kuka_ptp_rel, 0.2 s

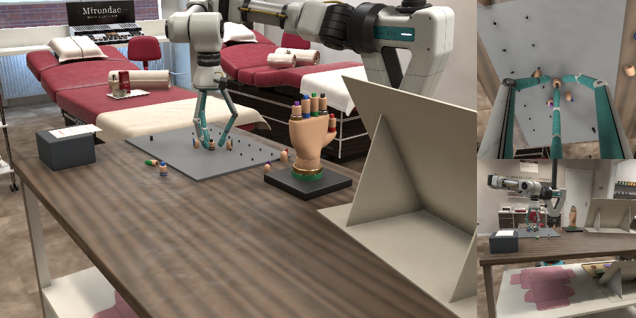R joints 120 66 -117 112 -83 82 -94, 457 -280 889, 0 0 -100, 74 -67 0, 30, tips 0 -22 200, 18 11 200, -18 11 200. Torso joints 277. Base. Camera 1196 757 1285, -59 -74 -33, -78 63 -2

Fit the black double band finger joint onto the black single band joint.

PTP_REL {A1 -0.01, A2 0.00, A3 0.02, A4 -0.06, A5 0.00, A6 0.02, A7 -0.05}
GRIP(23.0)
SET_thumb({thumb_x 0.0, thumb_y 0.5, thumb_z 0.0})
SET_index({index_x -1.2, index_y -1.2, index_z 0.0})
SET_middle({middle_x 1.2, middle_y -1.2, middle_z 0.0})
